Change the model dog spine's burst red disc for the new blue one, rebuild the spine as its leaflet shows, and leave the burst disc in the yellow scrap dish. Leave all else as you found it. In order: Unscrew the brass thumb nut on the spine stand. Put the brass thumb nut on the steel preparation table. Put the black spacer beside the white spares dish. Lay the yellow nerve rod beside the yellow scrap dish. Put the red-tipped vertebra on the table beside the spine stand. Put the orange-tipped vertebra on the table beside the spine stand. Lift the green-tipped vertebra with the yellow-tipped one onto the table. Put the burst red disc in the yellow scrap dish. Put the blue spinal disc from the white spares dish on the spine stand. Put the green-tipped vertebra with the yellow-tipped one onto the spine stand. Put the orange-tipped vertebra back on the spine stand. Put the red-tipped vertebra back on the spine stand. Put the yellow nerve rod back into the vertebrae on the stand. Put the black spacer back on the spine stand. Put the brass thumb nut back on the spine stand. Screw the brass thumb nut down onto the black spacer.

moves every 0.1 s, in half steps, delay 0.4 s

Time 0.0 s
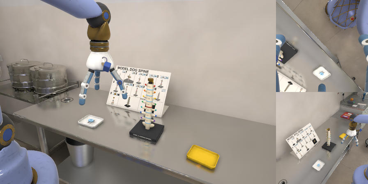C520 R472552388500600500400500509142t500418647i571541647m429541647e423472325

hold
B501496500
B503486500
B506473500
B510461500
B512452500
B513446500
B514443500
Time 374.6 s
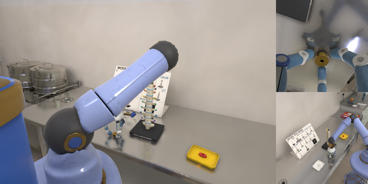C520 R477624436500600500443500418035t500475646i522513646m478513647e522517384

Rt500503499i497498499m504497498
Rt500508496i491495495m511494494
Rt500510495i489493494m513493493
hold
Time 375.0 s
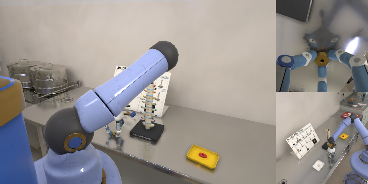C520 R477624436500600500443500418026t500480647i518511647m482511647e522517384

hold
R498494499i489494495
R498488499m511493495
R500480500
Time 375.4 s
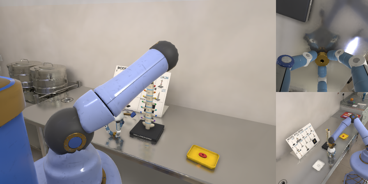C520 R477624436500600500443500418023t500481646i517510646m483510646e522517384

R500474500
R500468500
R503462499e503486484
R502454501
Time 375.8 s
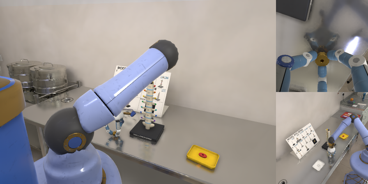C520 R477623435500600500443500418023t500481646i517510646m483510646e522516383

R502448501
R500442500
R503440499
R504434500t500509496i488493494m513492493
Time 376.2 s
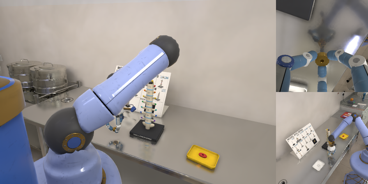C520 R477616435500600500443500418023t500481646i517510646m483510646e522513380

R504428500t500511495i486492492m515491492e497476472
R504422502t500512494i485491491m517490491
R507418503
R509418504i486492492
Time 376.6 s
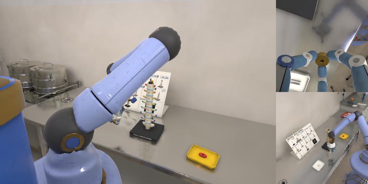C520 R477603435500600500443500418023t500481646i517510646m483510646e521507375

R511420505
R515420505e494486480
R517420505
R521422507
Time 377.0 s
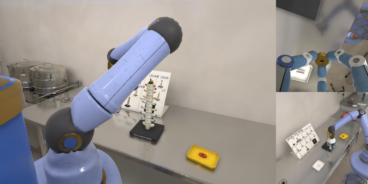C520 R479587436500600500443500418022t500481646i516510645m483509646e519501369

R523422508
R529424508
R531426509t500512495i487490493m517492491
R536430513
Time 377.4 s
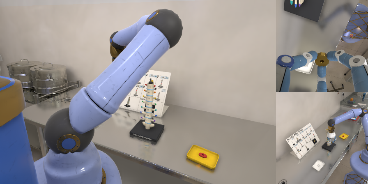C520 R482570437500600500443500418022t500481646i516510645m483509646e518497364

R537434516
R540442518
R543448517
R547454516
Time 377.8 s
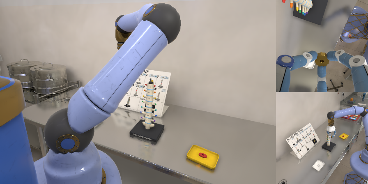C520 R488554439499600500443500418022t500481646i516510645m483510646e516494362

R549460517
R549468517
R547476516
R548486514e506516520
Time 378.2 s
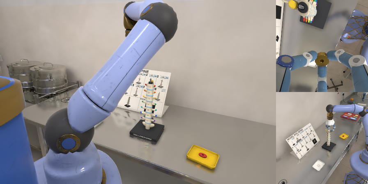C520 R496542442499600500443499418022t500481646i517509646m484510646e514494363

R548494514
R544502515
R537508514t500510496i488493494m513493494
R532516512t500509496i490493495m512494495
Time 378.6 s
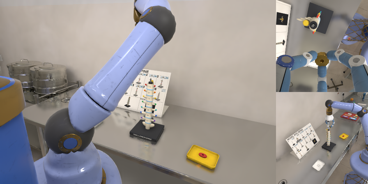C520 R508536446499600500443499418022t500481646i517509646m484510646e515496368

R527522507i491494495m511494495
R518524504t500509496
R510526502
R506524501
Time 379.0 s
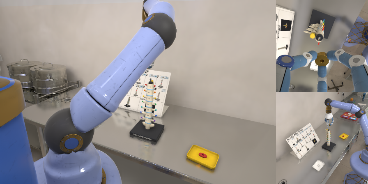C520 R516537449499600499443499418023t500481646i517510646m483510646e516499371

R503522499
R500518500
R500516500
R500512500
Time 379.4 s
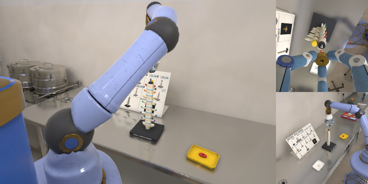C520 R519542450500600499443499418023t500481646i517510646m483510646e518501371

R500508500
hold
hold
hold
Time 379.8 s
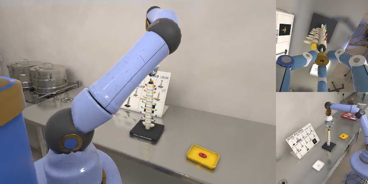C520 R519546450500600499443499418023t500481646i517510646m483510646e519502370

R500502500
R502504501
R502504501
R499504502
R497506501
hold
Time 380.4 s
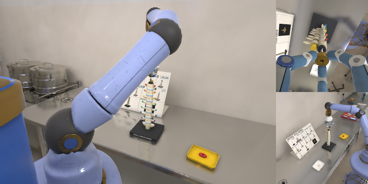C520 R519547450500600500443500418023t500481646i517510646m483510646e519502370

R500504500
hold
R500502500
R501502498
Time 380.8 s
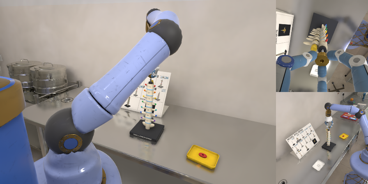C520 R519548450500600500443500418023t500481646i517510646m483510646e520502370

R501504498
R500504500
hold
R500502500
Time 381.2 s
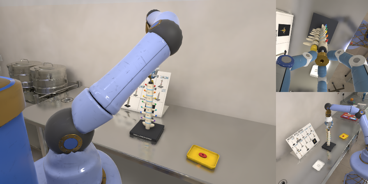C520 R519549450500600500443500418023t500481646i517510646m483510646e520502370

hold
hold
hold
R500500500
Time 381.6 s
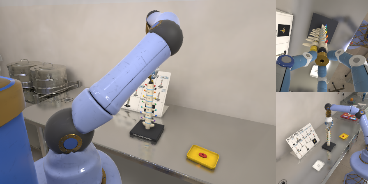C520 R519550450500600500443500418023t500481646i517510646m483510646e520503370

R501504498
R501506498
R500504500
R500504500
R500504500
R501504498
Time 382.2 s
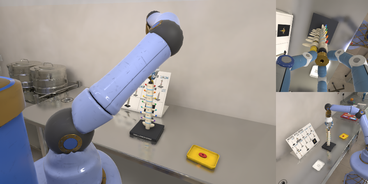C520 R519550450500600500443500418023t500481646i517510646m483510646e520503369

R500502500e506506501
R500502500
hold
hold
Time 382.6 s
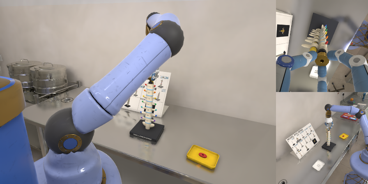C520 R519552450500600500443499418023t500481646i517510646m483510646e521503369

hold
hold
R500500500500514500500
R500500500500532500500
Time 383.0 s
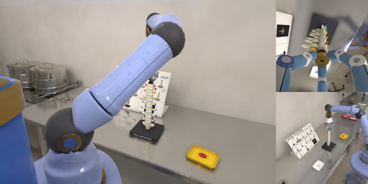C520 R519552450500600500443500418023t500481646i517510646m483510646e522504369

R500502500500554500500
R500500500500572500500
R500500500500584500500t500510496i489494496
R500500500500592500500t500511495i488493495m513492494e486484498
R500500500500596500500t500512494i485492493m514491492
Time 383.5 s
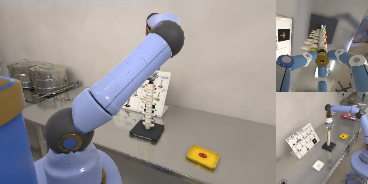C520 R519552450500600500431500428023t500481646i517509646m484510646e521503369

R502502501500594500500t500513494m515490492
R500500500500596500500
R500500500500596500500
R500502500500594500500e482486501
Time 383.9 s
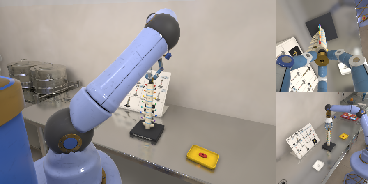C520 R520552450500600500402500481022t500481646i517509646m484510646e518499368

R500502500500594500500
R502502501500594500500
R502502501500596500500
R502502501500596500500
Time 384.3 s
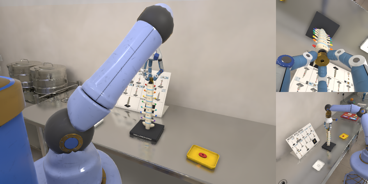C520 R520552449500600500413500548022t500482646i517510646m484510646e513495368

R503500499500596500500e484490502
R502500501500596500500
R502502501500596500500
R500502500500594500500i484492492m514490492
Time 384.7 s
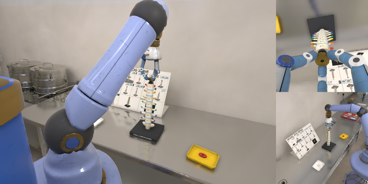C520 R520552448500600500463500593022t500482646i517509646m484510646e508492369

R500500500500594500500
R500502500500594500500e483492504
R500502500500596500500
R500502500500596500500
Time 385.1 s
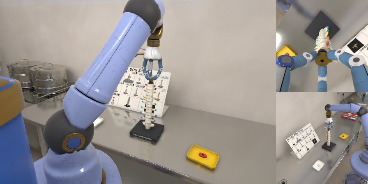C520 R519552448500600500530500595022t500481646i518509646m484510646e504489369

R500500500500594500500
R501500498500594500500e486494503
R501502498500596500500
R500502500500596500500
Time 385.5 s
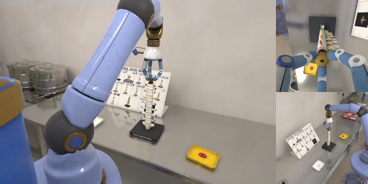C520 R518552448500600500584500554022t500481646i517509646m484510646e500487370

R500502500498596499500
R500502500498596499500
R500500500500594500500e490496502
R501500498501590498500
